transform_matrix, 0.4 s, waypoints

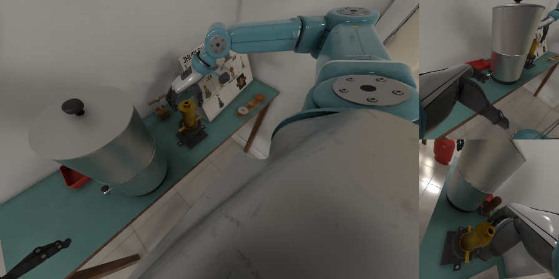R 437 -290 189, 0 -1 -100, 62 79 0, 73, tips 15 3 125, 21 91 126, 4 91 125. L 313 205 152, -22 -63 -75, -94 33 0, 96, tips 15 12 123, 21 -106 124, 4 -106 125. Base. Camera 128 -52 569, 35 -40 -85, -76 -65 0
right matrix: -0.787 0.617 0.005 0.437 0.617 0.787 -0.008 -0.290 -0.008 -0.003 -1.000 0.189; gripper: 0.073; thumb: 0.015 0.003 0.125; index: 0.021 0.091 0.126; middle: 0.004 0.091 0.125
left matrix: -0.246 -0.943 -0.223 0.313 -0.703 0.332 -0.629 0.205 0.667 0.002 -0.745 0.152; gripper: 0.096; thumb: 0.015 0.012 0.123; index: 0.021 -0.106 0.124; middle: 0.004 -0.106 0.125
base: 0.000 0.000 0.000

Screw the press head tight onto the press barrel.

right matrix: -0.991 -0.137 0.005 0.438 -0.137 0.991 -0.003 -0.290 -0.004 -0.004 -1.000 0.190; index: 0.021 0.090 0.126; middle: 0.004 0.092 0.125
left matrix: -0.246 -0.943 -0.223 0.313 -0.703 0.332 -0.628 0.205 0.667 0.002 -0.745 0.152
